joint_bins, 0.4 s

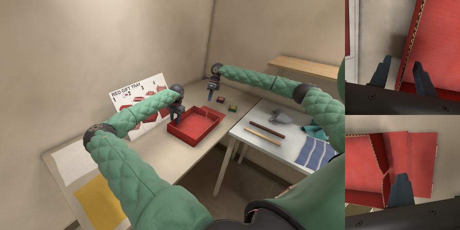R joints 81 46 -80 78 97 -91 -4, 903 -342 111, -12 21 -97, 55 -80 -24, 0. L joints 78 20 -84 84 -102 90 -1, 845 -46 49, 0 0 -100, -91 -43 0, 40. Torso joints 625. Base. Camera 79 349 701, 73 -36 -58, -42 -91 3

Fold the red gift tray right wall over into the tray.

117 131 140 99 157 123 122 1 128 128 128 128 128 128 128 93 128 128 128 128
